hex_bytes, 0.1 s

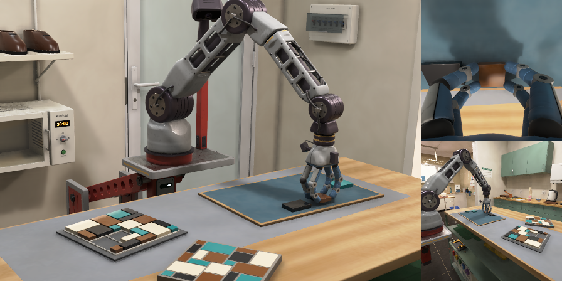R 328 537 1608, 0 100 0, 83 0 56, 41, tips 18 -28 146, 18 29 146, -18 29 146, -18 -28 146. Camera 570, 1 23 97, 100 -2 0

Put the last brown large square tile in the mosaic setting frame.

7FB7E877A800800800CB9800800800800800800800800800800800800
